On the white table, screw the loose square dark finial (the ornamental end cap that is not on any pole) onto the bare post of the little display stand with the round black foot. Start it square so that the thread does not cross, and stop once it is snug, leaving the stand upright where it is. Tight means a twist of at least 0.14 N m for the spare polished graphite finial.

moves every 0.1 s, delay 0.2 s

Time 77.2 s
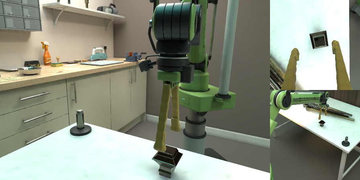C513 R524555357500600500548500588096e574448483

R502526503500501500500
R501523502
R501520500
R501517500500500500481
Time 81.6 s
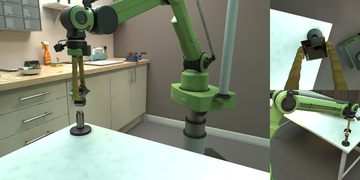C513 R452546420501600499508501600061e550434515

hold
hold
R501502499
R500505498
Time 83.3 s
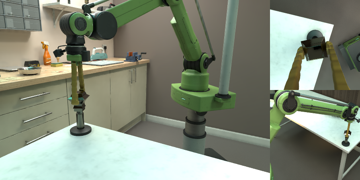C513 R452551419500600499517500599061e548436513

R501503500500548500500
R501503500500550500500
R501504500500550500500
R501504500500550500500
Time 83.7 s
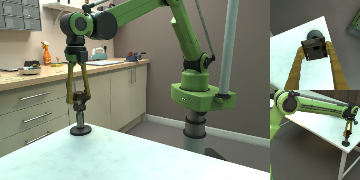C513 R452551419500600499574500567061e548436513

R501504500500550500500
R501504500500550500500
R501504500500550500500
R501504500500550499500
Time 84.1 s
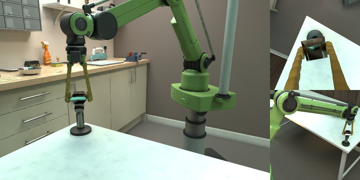C513 R452551419500600499600500501061e549436513

R501504500500550499500
R501504500500551500500
R501504500500551499500
R501504500500550499500
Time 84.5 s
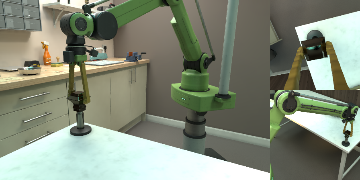C513 R452551419499600500575500434061e549436513

R501504500500550500500
R501504500500550499500
R501504500500550499500
R501504500500550500500
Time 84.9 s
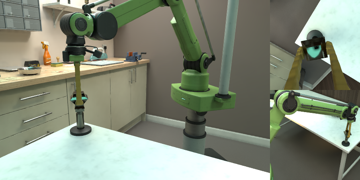C513 R452551419500600500513500401061e548436513

R501504500500550500500
R501504500499550500500
R501504500499550500500
R500504500500551500500
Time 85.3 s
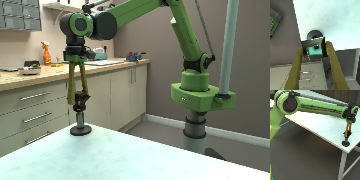C513 R452551419500600500437500422061e548436513

R500504500500551500500
R501504500499550500500
R501504500500550500500
R500504500500550500500
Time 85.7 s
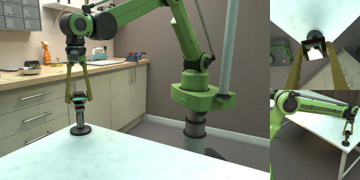C513 R452551419500600500403500475061e548436513

R500504500500548500500
R500504500500544500530
R500503500500530500500
R500500500500514500534
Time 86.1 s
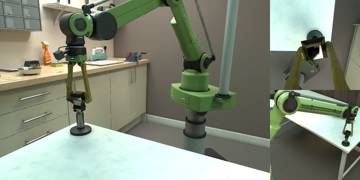C513 R452551419500600500412500548061e548436513

R500498500
hold
hold
hold
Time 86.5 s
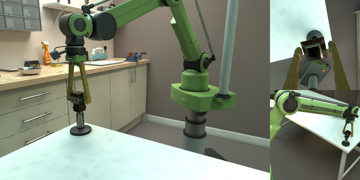C513 R452551419500600500415500553086e548436513

hold
R501499500500499501500
R501499500500488501500
R502498500500472500500
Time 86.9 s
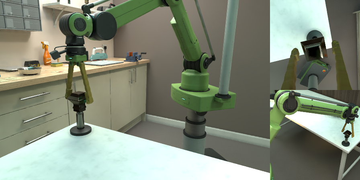C513 R452551419500600500414500551096e548436513

R501499500500460500500
R501499500500454500500
R501499500500452500500
R501499500500451500500
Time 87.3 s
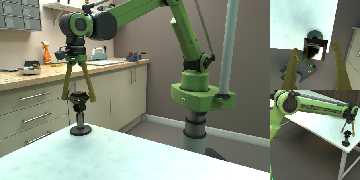C513 R452551419500600500400500503096e548436513

R501499500500451500500
R501498500500451500500
R501498500500451500500
R501499501500451500500
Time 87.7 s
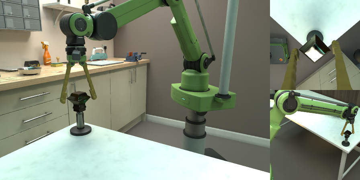C513 R452551419500600500429500430096e548436513

R501499500500451500500
R501499500500451500500
R501499500500451500500
R501499500500451500500
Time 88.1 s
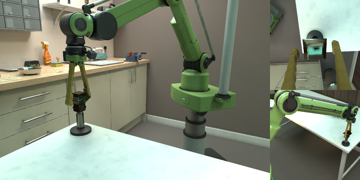C513 R452551419500600500493500400096e548436513

R501498500500451500500
R501498500500451500500
R501499501500451500500
R501499500500451500500
